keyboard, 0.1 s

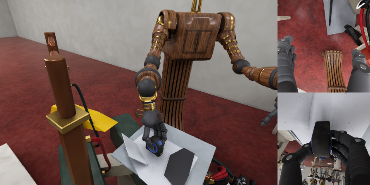R 86 483 457, 19 91 -37, 68 15 72, 27, tips 0 -24 144, 23 21 147, 0 21 147, -23 21 147. L 737 488 622, 0 100 0, -99 0 -14, 126, tips 0 76 145, 23 -74 147, 0 -74 147, -23 -74 147. Camera 553, 2 48 88, 100 -4 0

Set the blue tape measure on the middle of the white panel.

R> a1 f7 s1 x15
